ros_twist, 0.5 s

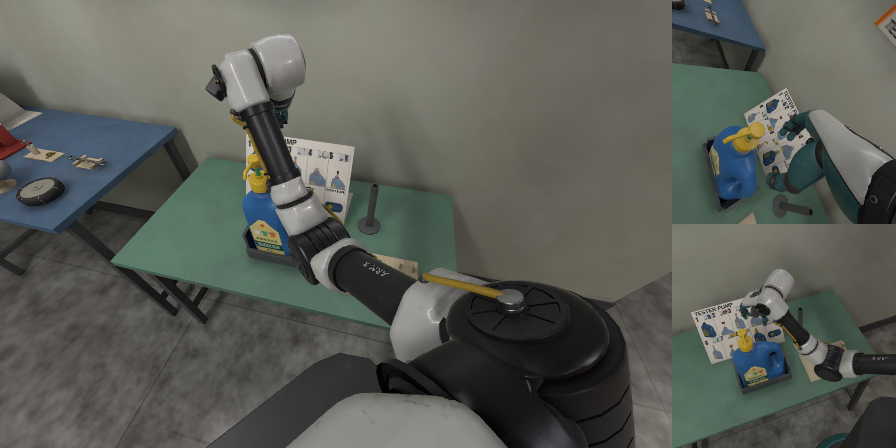R 592 -255 454, 1 0 -100, 99 -17 0, 62, tips 15 8 124, 24 85 125, 6 85 125, -10 41 64, -22 40 58. Base. Head -36 49. Camera 59 -50 804, 52 -39 -76, -59 -81 0

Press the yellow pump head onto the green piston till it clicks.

twist: {linear: {x: -0.014, y: -0.008, z: 0.002}, angular: {x: 0.00, y: 0.00, z: 0.00}}
gripper: {position: 0.062}
thumb: {thumb_x: 0.000, thumb_y: 0.000, thumb_z: 0.000}
index: {index_x: 0.000, index_y: 0.000, index_z: 0.000}
middle: {middle_x: 0.000, middle_y: 0.000, middle_z: 0.000}
ring: {ring_x: 0.000, ring_y: -0.001, ring_z: 0.002}
little: {little_x: 0.002, little_y: -0.001, little_z: 0.003}
cmd_vel: {linear: {x: 0.000, y: 0.000}, angular: {z: 0.000}}
head: {pan: 0.00, tilt: 0.00}
